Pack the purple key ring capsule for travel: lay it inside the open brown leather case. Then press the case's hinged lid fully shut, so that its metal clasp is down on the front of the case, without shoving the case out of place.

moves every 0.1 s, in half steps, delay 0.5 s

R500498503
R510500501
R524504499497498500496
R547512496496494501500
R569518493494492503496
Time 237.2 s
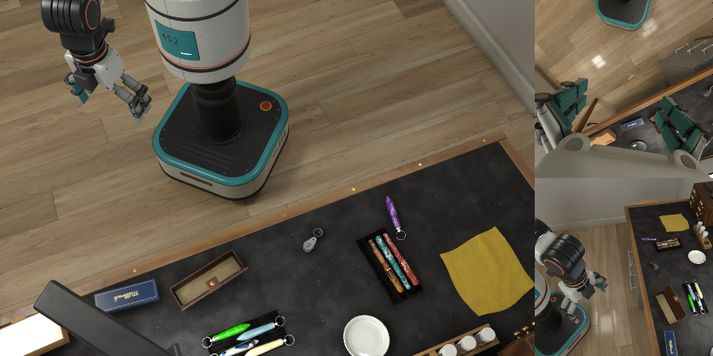C561 R416718413500600500592500461120e433596513

R586522488493492501500
R592526488493490501495
R595526488493488501500
R598526488490488501495
R598526488490488501500
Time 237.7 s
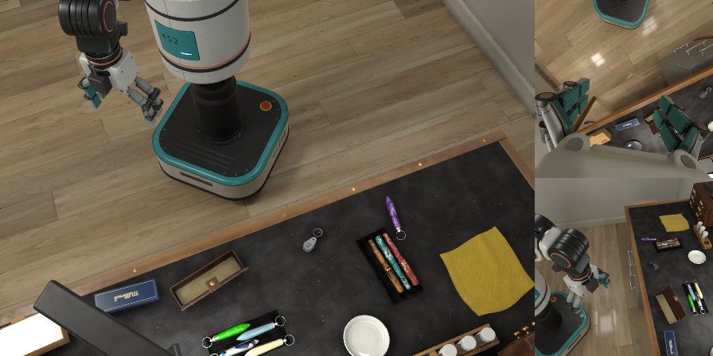C561 R424721412499600498593500463114e434596513

R598526488490486501495
R598526488489486500500
R596526487490486499495
R595526488490486499500
R596526487489486500495
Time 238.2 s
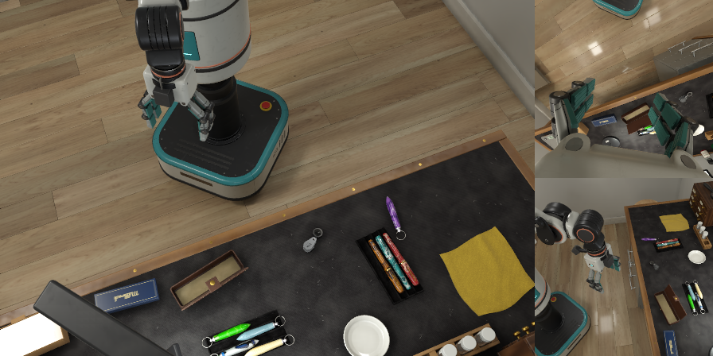C561 R448728408497600492596501472103e441598507

R598526488489486500500
R598524488489486500495
R596524489490486499500
R596526487490486499495
R596526487489486497500
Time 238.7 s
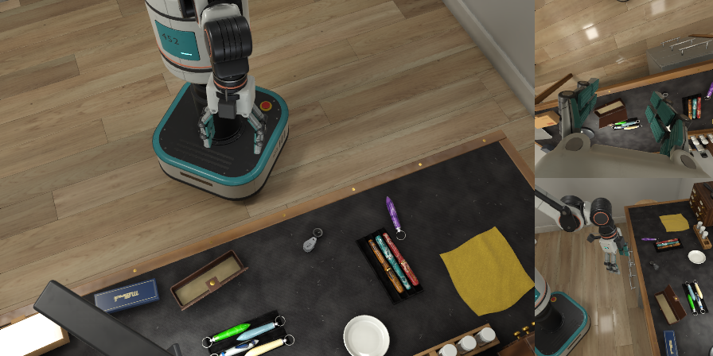C561 R478737403497598481599501486091e450602500

R596526487489486497496
R596524489490486499500
R596524489490486499496
R598526488490488499500
R596526487490488499496
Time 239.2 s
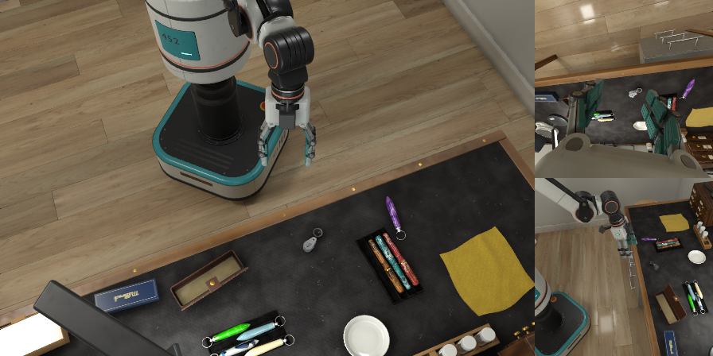C561 R506746399499596470600501499078e464608492

R596526487492488497500
R596526487492488497500
R593532484492490497500
R589538479493492496500
R574544478
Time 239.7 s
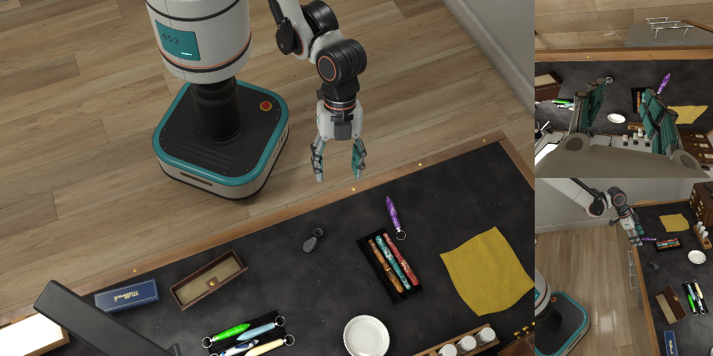C561 R533754394503592462599501512068e478618486

R552546476499498499497
R533538479499498499500
R517524486
R506508494
R500500500
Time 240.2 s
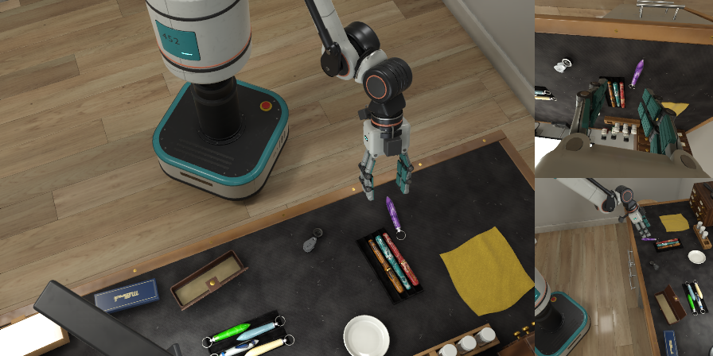C561 R560764389509589456598500520066e493632481

hold
hold
hold
hold
hold
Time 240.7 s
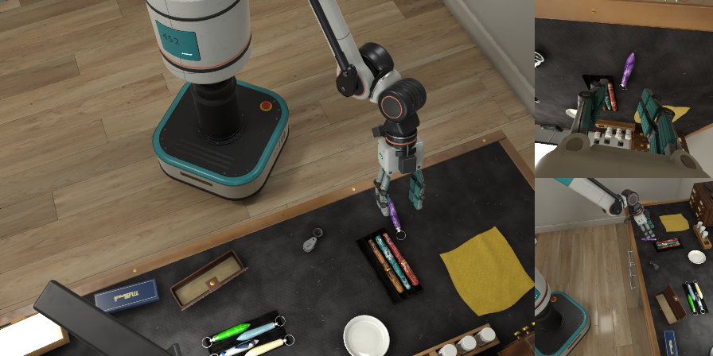C561 R566772384510589456598500521063e499642476

R497494503
R497492503
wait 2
R500496503
hold
R500502500500500500468
R501516496
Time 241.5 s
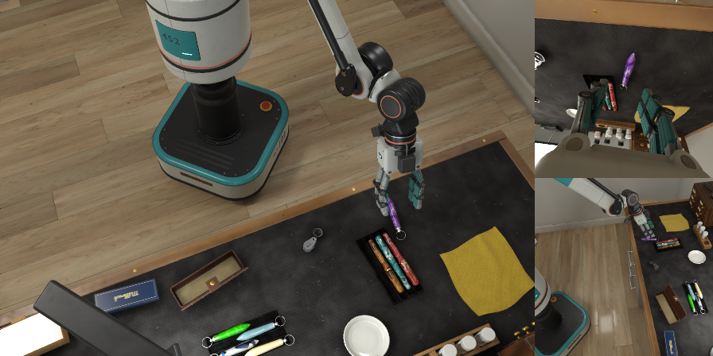C561 R566772384510589456598500521063e499642476

R503528489500500500460
R504534484
R504534484
R503528486
R501522490
R501516493
R500508497
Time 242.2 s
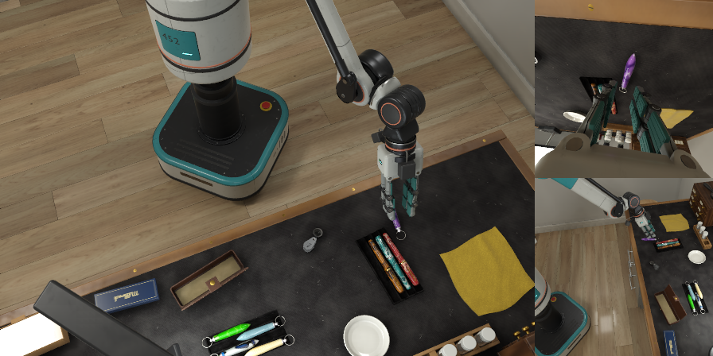C561 R567777382510589456598500521024e500645475

hold
hold
R499496501500500500485
hold
hold
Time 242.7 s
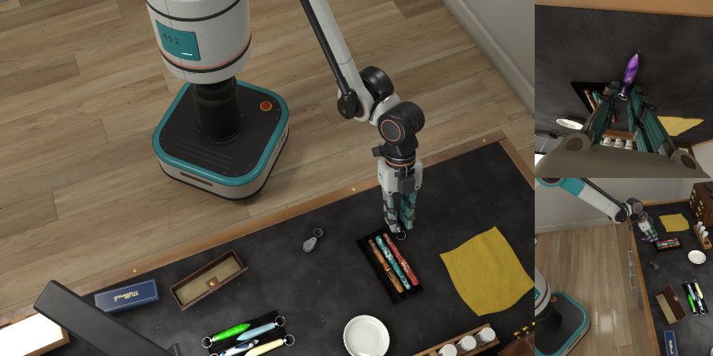C561 R568785379510589456598500521023e502653471

R500496503
hold
hold
R497480508500500500494
R496460513
R491436508499508499500
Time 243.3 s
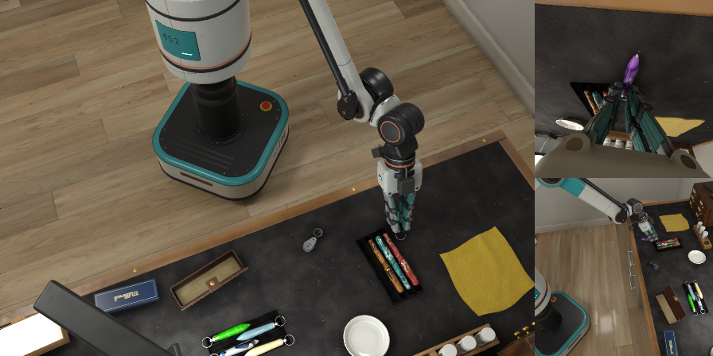C561 R568785378510589456598500521014e502654471

R489420497499514499500
R479412490499518499500
R463414483499522499500
R438434477500524497500
R415456471500526497500
R403476467499526499500
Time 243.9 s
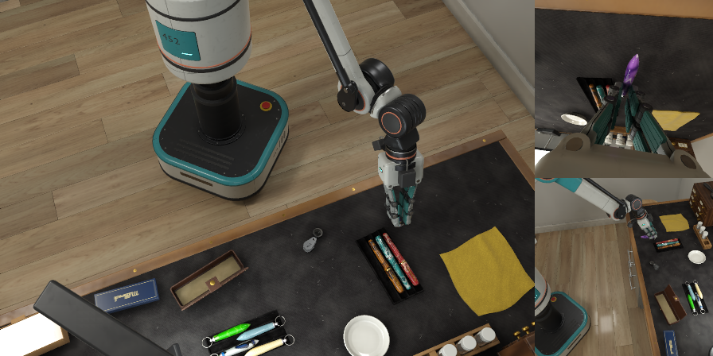C561 R567777380509589456598500519013e500648473

R398488468499528499500
R400494470499530499500
R400494470500530500500
R398494471500530500500
R398494471499530499500
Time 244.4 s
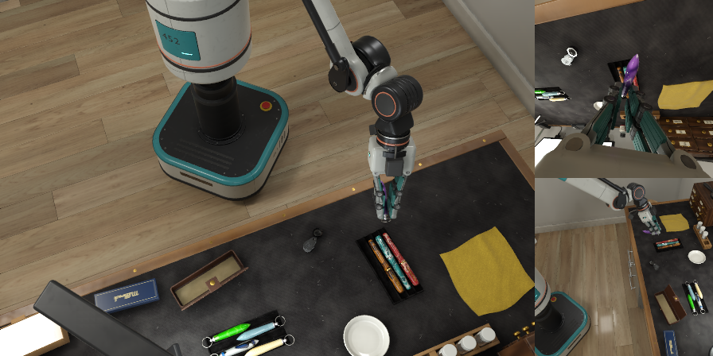C561 R553758374501589455600497498013e491635476

R400494472499530499500
R398494471499530499500
R400494470499530499500
R400494470499530499500
R400494470499530499500
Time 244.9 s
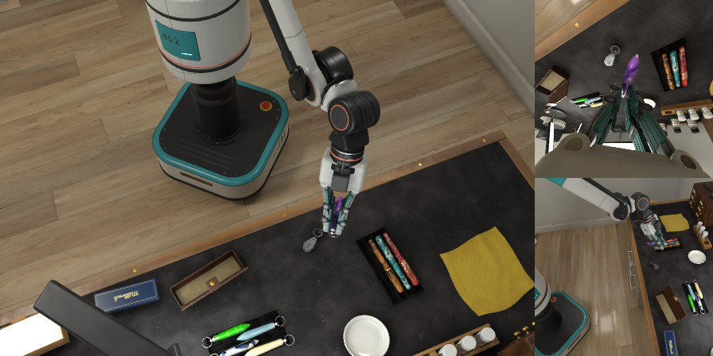C561 R525757365490589456595496470013e481631472

R400494472499528499500
R400494472497528500500
R398494471497526500500
R400494470497524500500
R401496471499524499500
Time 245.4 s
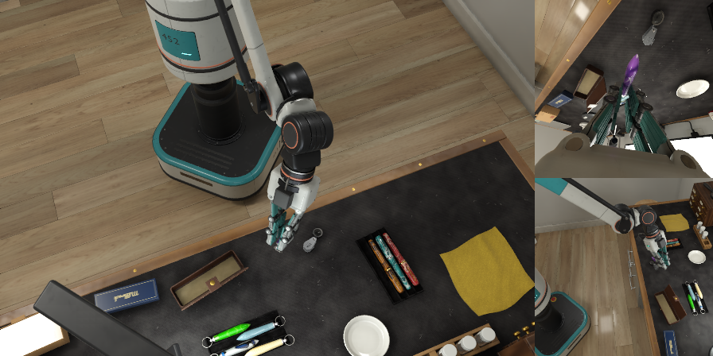C561 R497756356480589459583493444013e471631467

R408502473500522500500
R420512475499518501500
R445532481
R470548490
R487540496
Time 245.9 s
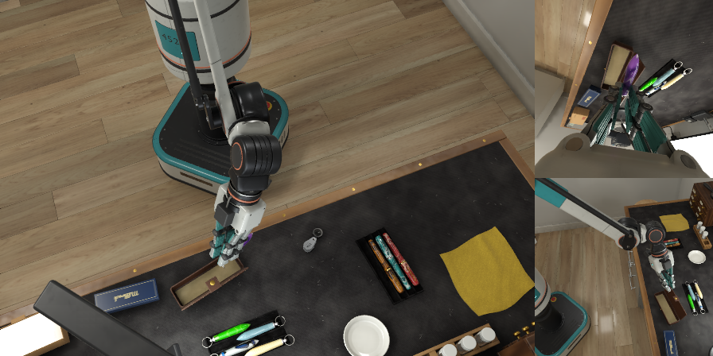C561 R469756348471589464566491425013e460632462

R497524500500502500500
R500508503
hold
hold
hold
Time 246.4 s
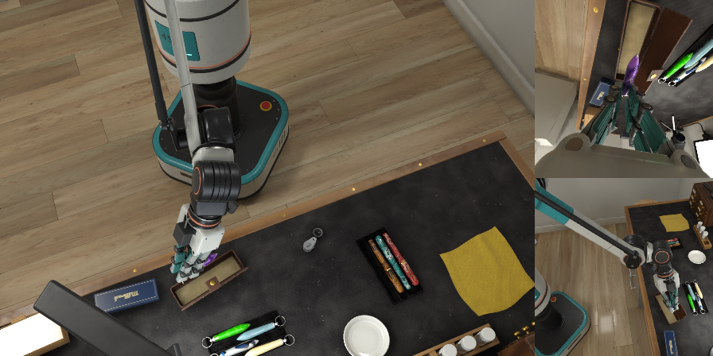C561 R450763341467589468556491417013e454639455

hold
R501512499497498497500
R501530496494498497500
R500538494494500497500
R501538496
R503534500
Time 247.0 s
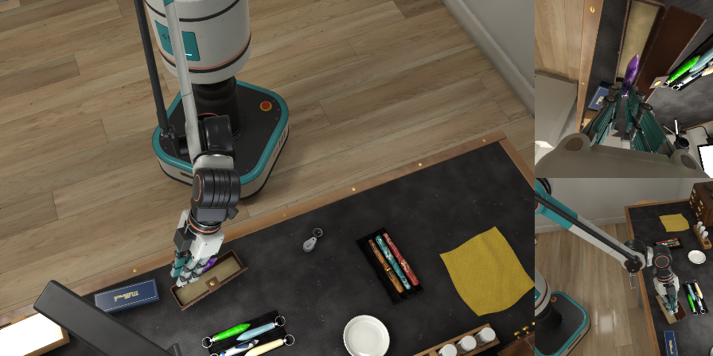C561 R450767341466589468555491417013e454642453

R507528504
R514518509
R518508513
R518506513
R515508513
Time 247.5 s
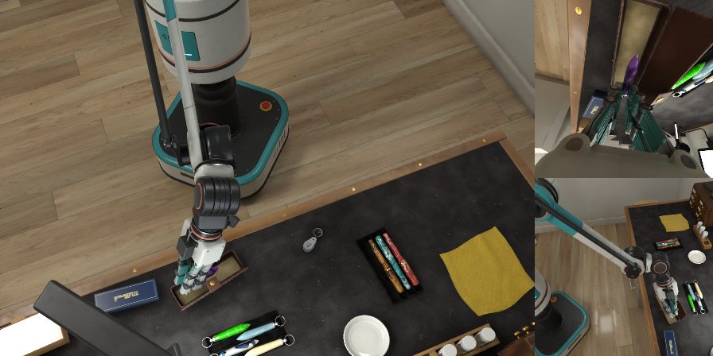C561 R451777339468588465555487418013e454647450

R511510509
R510508507499500499510
R506502506500500500504
hold
hold
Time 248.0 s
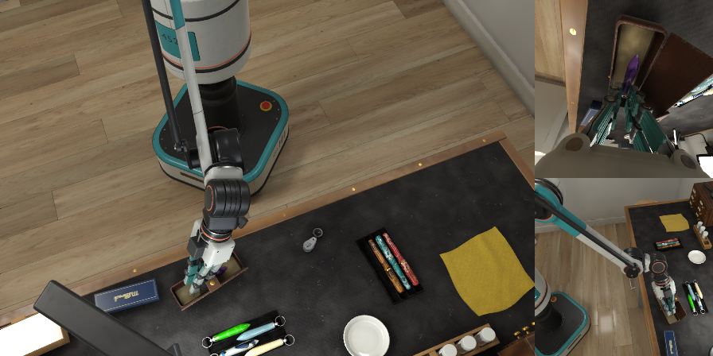C561 R455782342468588465555488418013e457651449

hold
hold
hold
R497484503
R497470503
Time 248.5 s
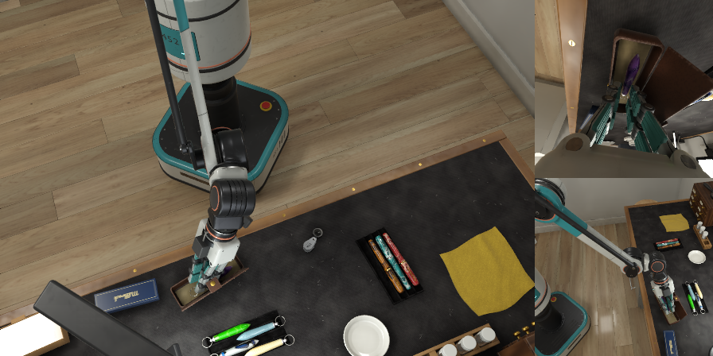C561 R457783343468588466555488418017e458652449

R496450507
R496436510
R493428510
R494430508
R496448507
R497468506
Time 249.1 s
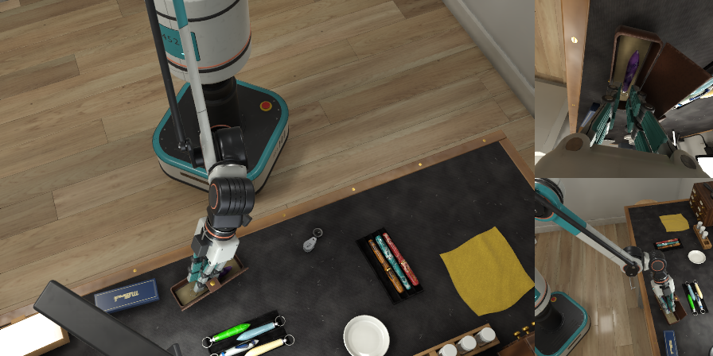C561 R456781343468588466555488418017e457650450

hold
R499494501
hold
hold
R509488492507498493500
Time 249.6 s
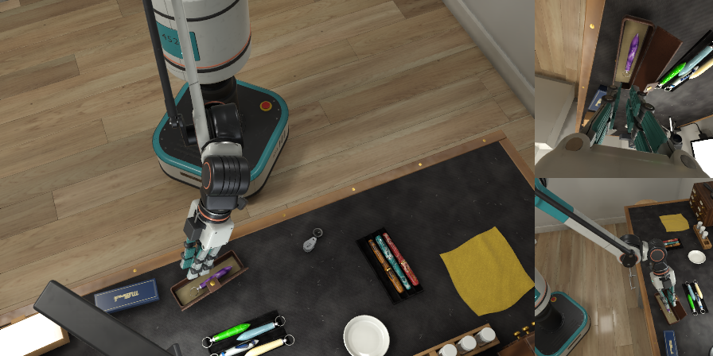C561 R455764345468588466555488418017e456638456

R520482478514498486500
R526488466519500482500
R531496461523498478500
R533498459527498476500
R533498459527498476500
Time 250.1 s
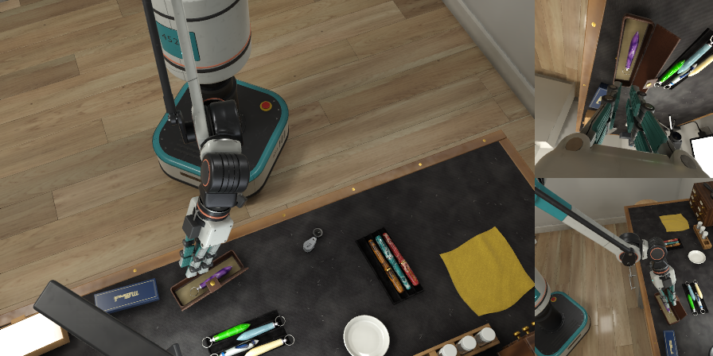C561 R456762344469589466555488418017e455637457

R533504459524498476500
R531512461521498479500
R521532473513498487500
R509548492
R496542510
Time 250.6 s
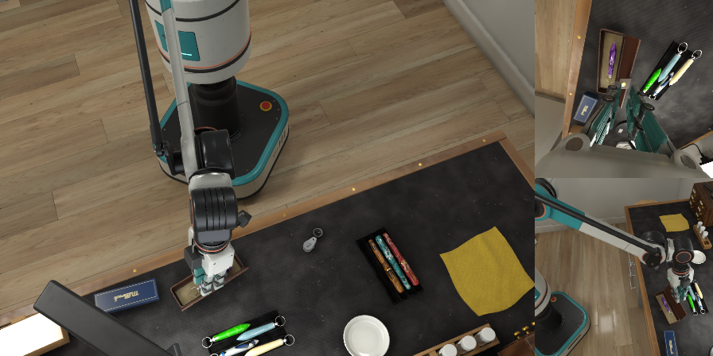C561 R464761334487598487555496416017e453646450

R486526523
R479510532
R476502535501500499500
R474500537
R473502538
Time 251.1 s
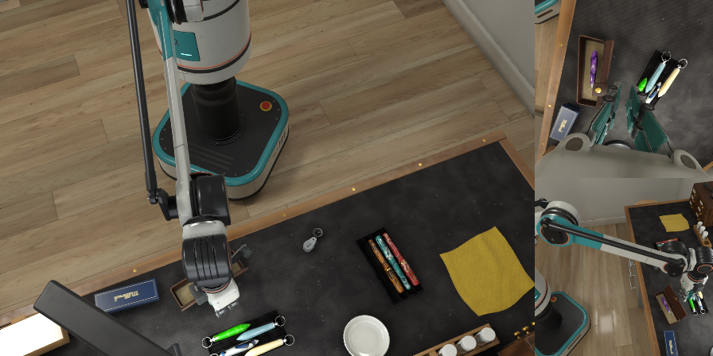C561 R470769326500600500556500417017e452670441

R473506541
R474512539
R480518531
R487522521
R491520511
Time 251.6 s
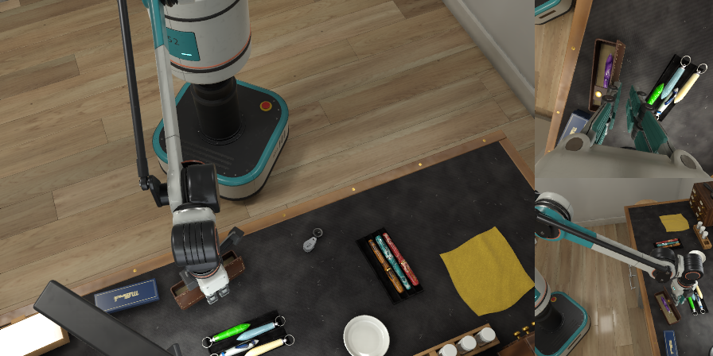C561 R464772334500600500556500417017e450661443

R496516504
R499512501
R500510503
R500506503
hold
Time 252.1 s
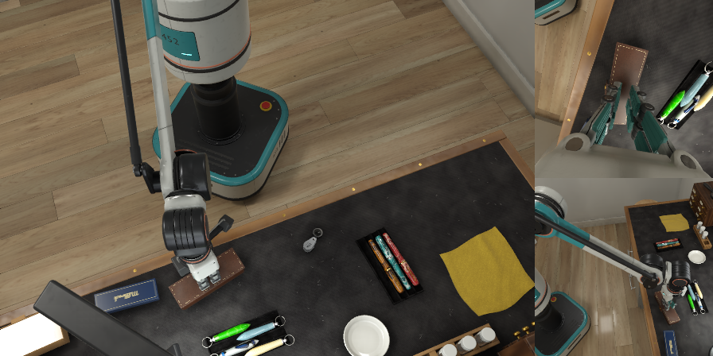C561 R459778343500600500556500417017e447656445

hold
R501490501
R501470501499500499540
R500444503497500500540
R499424504499500501540
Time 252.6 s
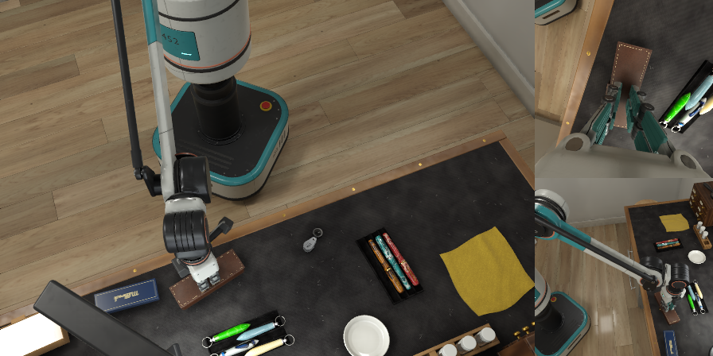C561 R458781343500600500556500417017e447658444

R499418504500500500540
R499422501500500500540
R499440501500500500540
R500460503500500500540
R499478501499500499525
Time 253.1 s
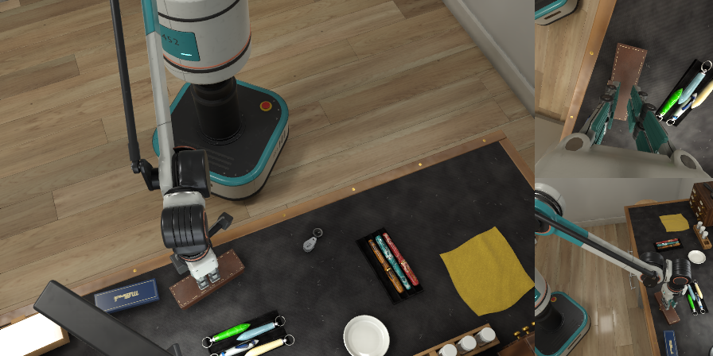C561 R458773343500600500556500417030e447654446

hold
R499496504500500500500
hold
hold
hold
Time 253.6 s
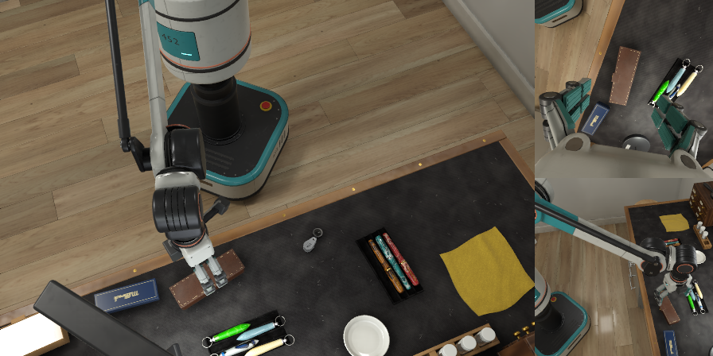C561 R459757343500600500556500417115e447644451

hold
hold
hold
hold
hold
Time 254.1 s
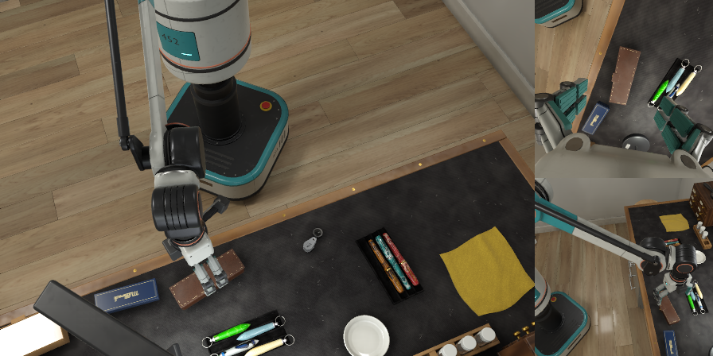C561 R458757343500600500556500417120e447643451

hold
hold
hold
R499496501
hold
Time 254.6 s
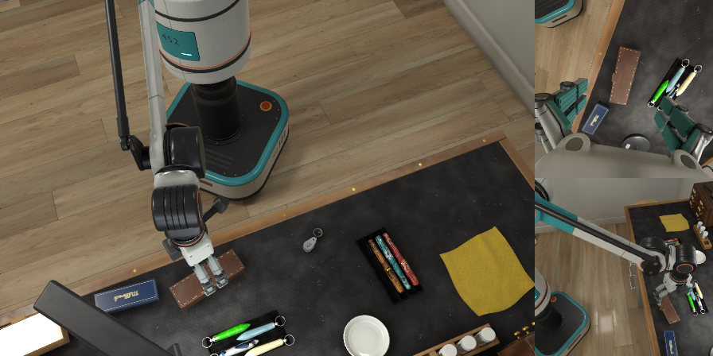C561 R458757343500600500556500417120e447643451

done
